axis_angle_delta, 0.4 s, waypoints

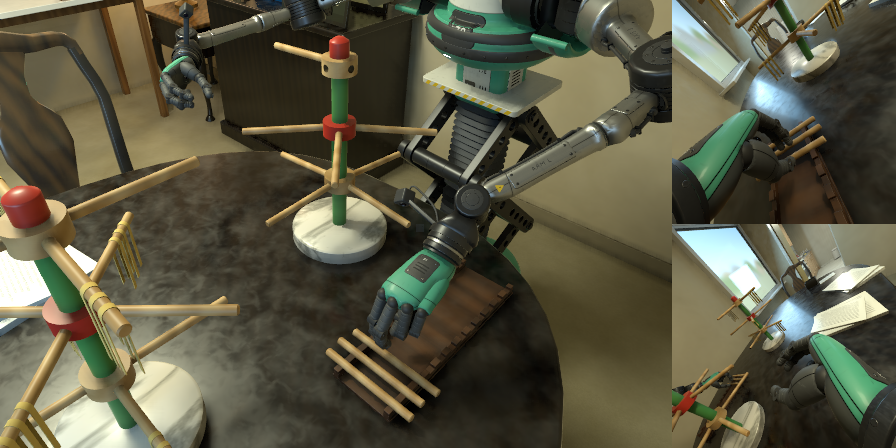R 638 -249 220, -11 96 -27, 99 11 1, 30, tips 15 24 124, 24 69 126, 6 69 125, -10 40 67, -21 39 59. L 662 357 56, 25 3 -97, -96 -11 -25, 16, tips 15 -32 124, 24 -62 125, 6 -63 125, -10 -40 66, -22 -39 60. Base. Camera 1019 674 627, -50 -61 -61, -78 63 0

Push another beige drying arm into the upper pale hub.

right position: 0.0 0.0 0.0; gripper: 3.0; thumb: 0.0 0.0 0.0; index: 0.0 -0.1 0.0; middle: 0.0 0.0 0.0; ring: 0.0 0.0 0.0; little: 0.0 0.1 0.0
left position: 0.5 0.3 -2.6; rotation: 0.74 -0.67 0.09 0.6; gripper: 1.6; thumb: 0.0 0.0 0.0; index: 0.0 0.1 0.0; middle: 0.0 0.1 0.0; ring: -0.1 0.0 0.0; little: 0.1 0.0 -0.1
base: 0.0 0.0 0.0
